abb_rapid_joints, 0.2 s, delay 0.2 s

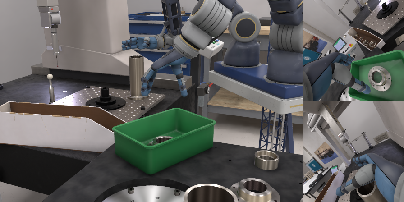R joints 28 45 -28 139 129 102 -81, 595 -337 262, 76 64 -8, 64 -76 0, 81, tips 13 -10 103, 18 88 105, 3 90 105, -11 90 102. L joints 18 31 -8 105 62 41 -107, 708 252 234, 0 0 -100, -82 57 0, 81, tips 13 8 104, 18 -87 105, 3 -87 106, -11 -88 102. Torso joints 515. Camera 1032 1000 481, -34 -89 -32, -93 36 -1
T_ROB_R: MoveAbsJ [27.6,45.2,-28.2,138.9,129.5,102.1,-80.6], vmax, fine, tool0;
T_ROB_R: g_MoveTo 80.6;
T_ROB_R: Set_thumb [13.1,-10.5,103.3];
T_ROB_R: Set_index [18.1,87.7,104.7];
T_ROB_R: Set_middle [2.8,90.1,105.3];
T_ROB_R: Set_ring [-10.8,90.1,102.4];
T_ROB_L: MoveAbsJ [17.6,31.1,-8.2,105.1,62.3,40.8,-106.8], vmax, fine, tool0;
T_ROB_L: g_MoveTo 80.6;
T_ROB_L: Set_thumb [12.9,8.4,103.9];
T_ROB_L: Set_index [17.9,-87.0,105.0];
T_ROB_L: Set_middle [3.3,-87.0,105.6];
T_ROB_L: Set_ring [-10.6,-87.7,102.4];
Set_torso [515.4];

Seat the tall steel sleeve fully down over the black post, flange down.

T_ROB_R: MoveAbsJ [30.9,46.3,-24.3,138.5,129.0,101.9,-83.4], vmax, fine, tool0;
T_ROB_R: Set_thumb [13.0,-10.7,103.8];
T_ROB_R: Set_index [18.1,89.8,104.6];
T_ROB_R: Set_middle [2.9,90.8,104.8];
T_ROB_R: Set_ring [-10.8,90.2,102.3];
T_ROB_L: MoveAbsJ [17.5,30.9,-8.3,105.0,62.1,40.9,-106.5], vmax, fine, tool0;
T_ROB_L: Set_thumb [12.8,8.7,104.4];
T_ROB_L: Set_index [17.9,-87.5,105.2];
T_ROB_L: Set_middle [3.3,-86.8,105.7];
T_ROB_L: Set_ring [-10.5,-87.8,102.4];
Set_torso [513.8];
